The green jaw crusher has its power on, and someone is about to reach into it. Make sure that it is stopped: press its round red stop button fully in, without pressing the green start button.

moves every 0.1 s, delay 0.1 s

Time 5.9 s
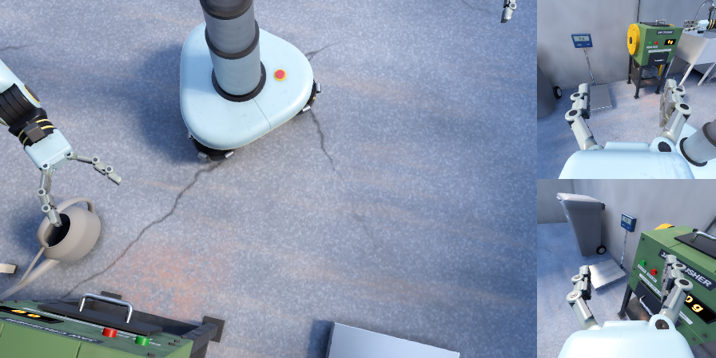C577 R417715289561515422425480437104e348656385 L603718391450513414414501551104e574683488

hold
R500502500 L500502500
R500509500e500509500 L500509500e500509500
R500517500e499516499 L500517500e500518501
R500524500e500523500 L500524500e500523500
R500527500e503528503 L500526500e499523497
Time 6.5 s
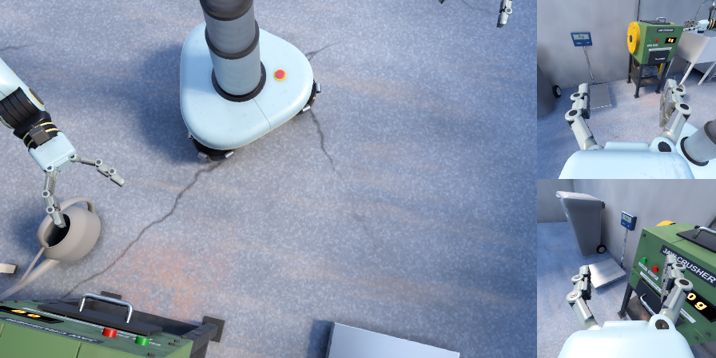C577 R417721289561515422425480437104e348661385 L603723391450513414414501551104e574687487

R500525500e502526502 L500524500e499522498
R500522500e500521500 L500521500e500521500
R500520500e500520499 L500521500e500521501
R500518500e498516497 L500519501e501520502
R500511500e496508494 L500511500e502516505
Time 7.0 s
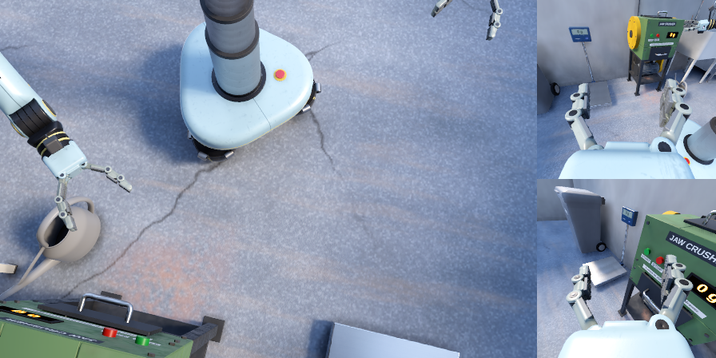C577 R417733289561515422425480437104e349674386 L603736391450513414414501551104e574699487

L500503500
hold
hold
hold
hold
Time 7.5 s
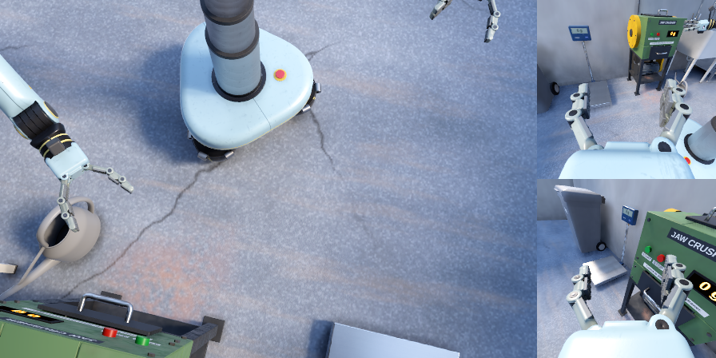C577 R417735289561515422425480437104e348676384 L603738391450513414414501551104e575703488

R501504495501503500460
R502508488502506500460
R503512480503509501460
R504516473504511501460
R505519468505513501460
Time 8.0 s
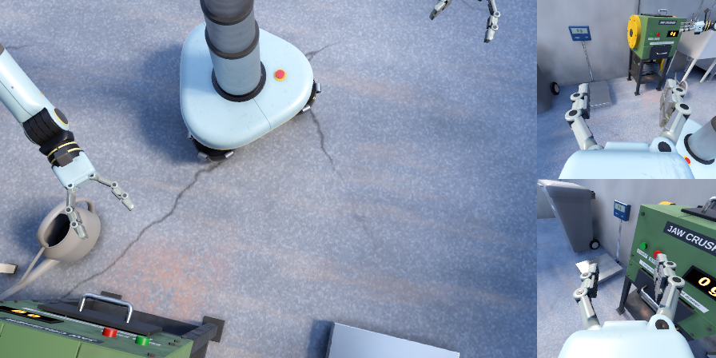C577 R418739282553517417419481444079e351683386 L603738391450513414414501551104e574703488

R505521466505515501460
R505521466505515501460
R505520466505515501460
R503520464505515501472
R502520464506516501500
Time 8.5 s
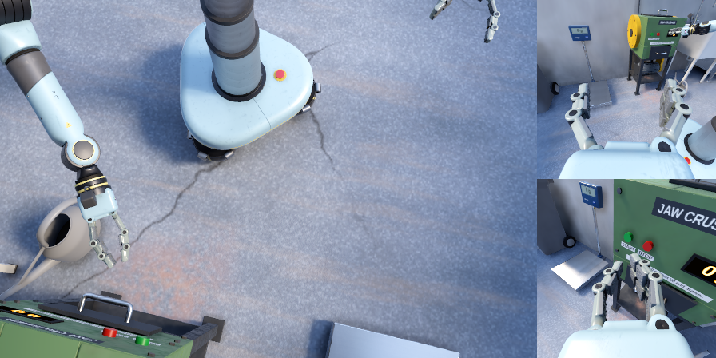C577 R420750264529525408407484467006e370703384 L604738391450513414414501551104e574703488

R500520463506516501500
R499520464506516502500
R498516467505514502500
R497512473505512501500
R495509480504509501500
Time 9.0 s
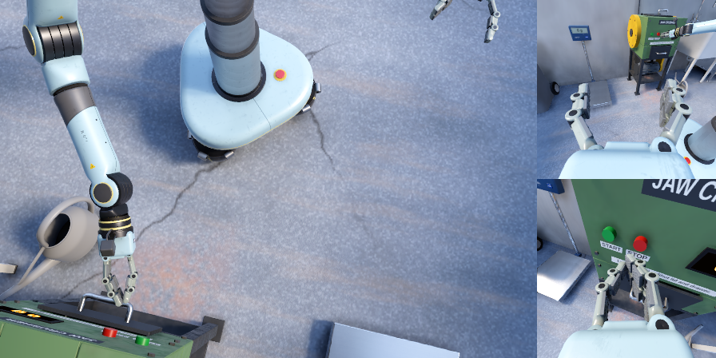C577 R420759245503534406402484491000e394712371 L604738390450513414414501551104e574703488

R495506486502507501500
R497503492501504500500
R499501497501502500500
hold
R499500501
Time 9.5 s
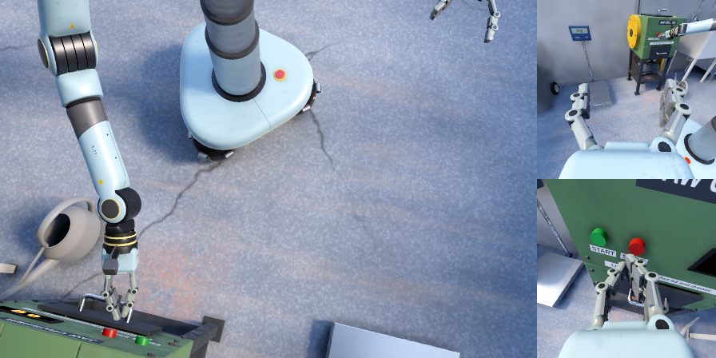C577 R419761239495537407401484499000e402711364 L604738391450513414414501551104e574703488

hold
R498501499
R496501497
R496501496
R496501496
R497501496
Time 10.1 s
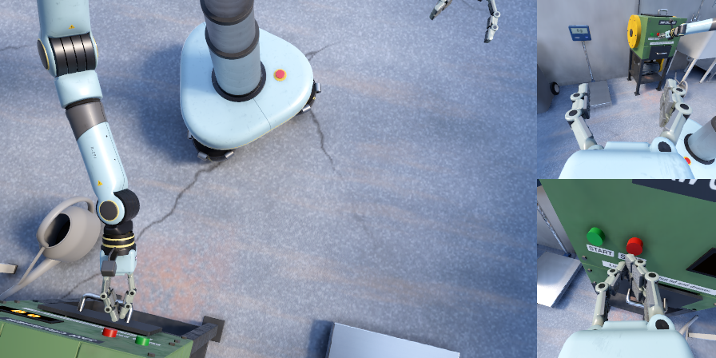C577 R418762238495538407401484499000e402711363 L604738391450513414414501551104e574703488

R497501496
R497501496
R497501496
R498500495
R498500495
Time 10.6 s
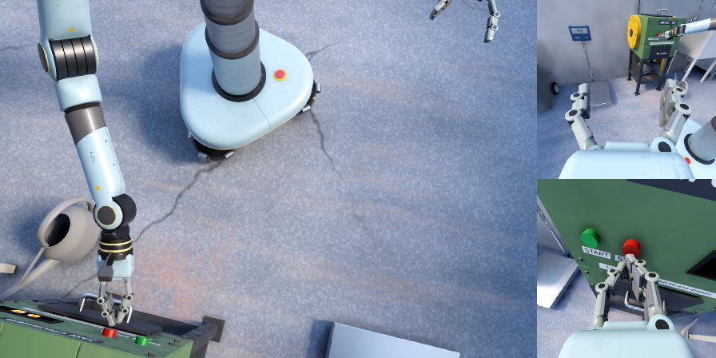C577 R416763236495537407401484499000e403710360 L604738391450513414414501551104e574703488

R498500495
R498500495
R498500494
R498500493
R498500493
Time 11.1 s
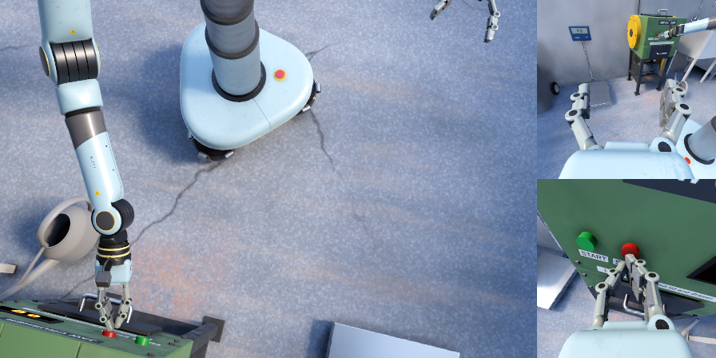C577 R415763234495537407401484499000e405708358 L604738391450513414414501551104e574703488

R500501499
R500500500
hold
hold
hold
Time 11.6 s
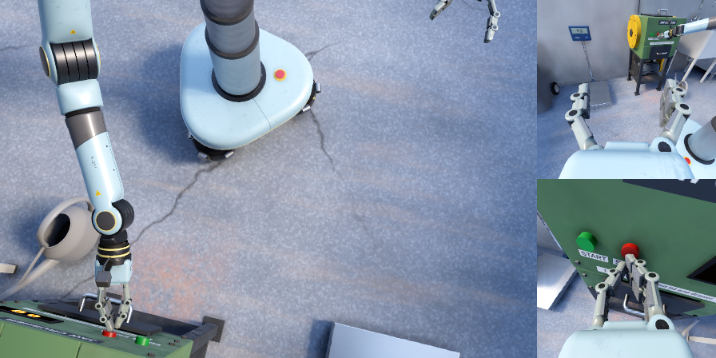C577 R415763234495537407401484499000e405708358 L603738391450513414414501551104e574703488

hold
R501499507
R504498517500500500540
R506496529500500500540
R509494539500500500540
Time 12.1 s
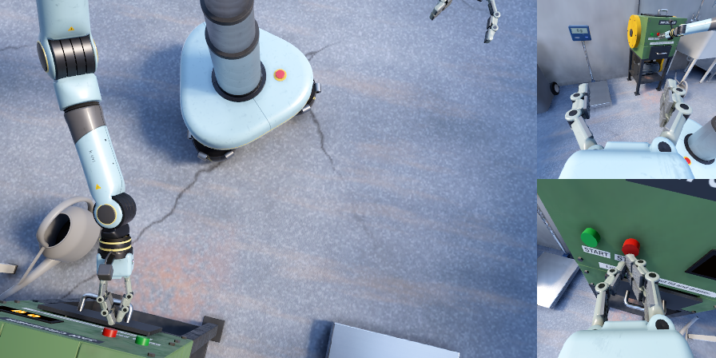C577 R416762238495537407401484499003e402710361 L604738390450513414414501551104e574703488

R510490544500500500540
R510487544500500500540
R508487539500500500540
R507488532499500499540
R506489524499500500540
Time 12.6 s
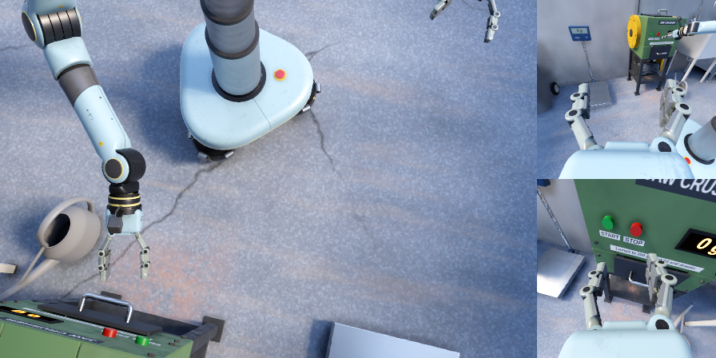C577 R421757260495538408401484499071e391714380 L604738391450513414414501551104e574703488

R504492517
R502495509
hold
hold
hold
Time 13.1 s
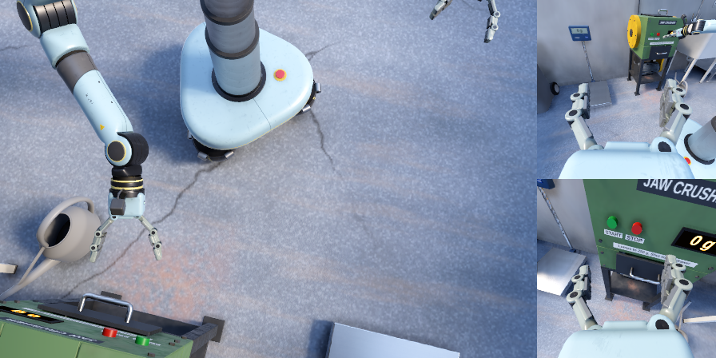C577 R423754266495537407401483499104e388714387 L604738391450513414414501551104e574703488

hold
hold
hold
R500500500
hold
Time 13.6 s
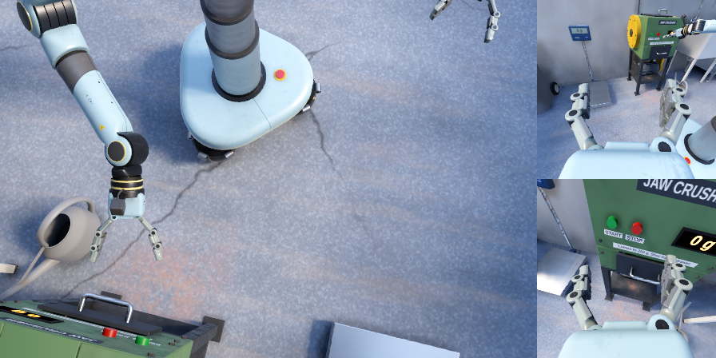C577 R423754266495537407401483499104e388714387 L604738391450513414414501551104e574703488

hold
hold
hold
hold
hold
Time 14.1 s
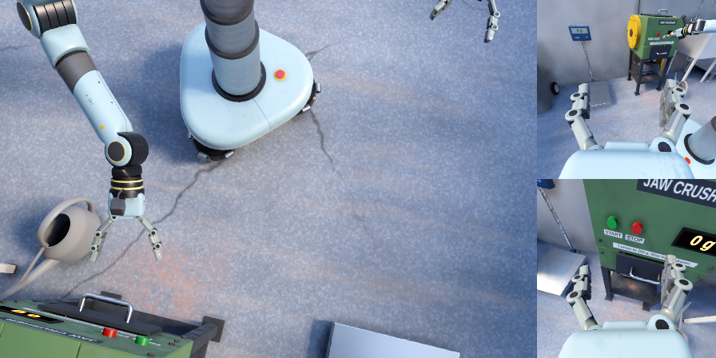C577 R423754266495537407401483499104e388714387 L604738391450513414414501551104e574703488

done
